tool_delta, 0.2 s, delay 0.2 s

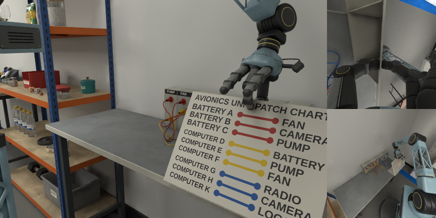R 239 173 689, -33 87 -38, -57 -50 -65, 0, tips 0 -13 157, 30 119 161, 0 7 159, -30 118 162. Base. Camera 412, 0 24 97, 100 1 0

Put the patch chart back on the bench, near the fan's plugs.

R501507487500500500500t500519487i500487509m500471477r500488508
